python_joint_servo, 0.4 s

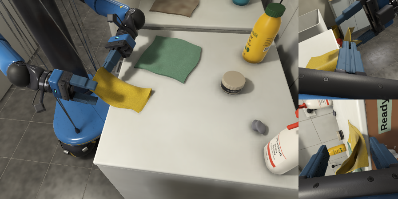R joints -8 -19 116 57 -41 -148, 473 -35 46, 71 66 -26, -21 -15 -97, 82. L joints 7 -19 116 -104 70 -105, 425 53 67, 48 -86 -18, -81 -36 -45, 2. Torso joints 642. Camera 902 -106 554, -48 31 -82, 60 80 -5
right.servo_j([-0.146, -0.330, 2.026, 0.995, -0.710, -2.575])
right.gripper.move(0.082)
left.servo_j([0.120, -0.324, 2.030, -1.815, 1.216, -1.835])
left.gripper.move(0.002)
torso.move(0.642)

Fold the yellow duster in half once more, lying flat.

right.servo_j([-0.188, -0.344, 2.035, 0.967, -0.676, -2.543])
left.gripper.move(0.000)
